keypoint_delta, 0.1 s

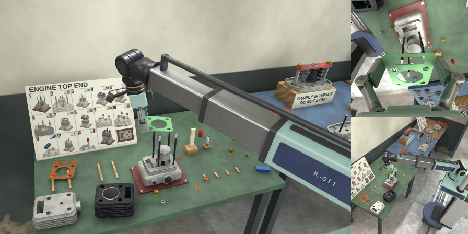R -62 588 870, 21 98 2, -11 0 99, 89. Base. Camera 850, 4 54 84, 100 -8 0

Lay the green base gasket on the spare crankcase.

R523531497530499533483498501 B500500500
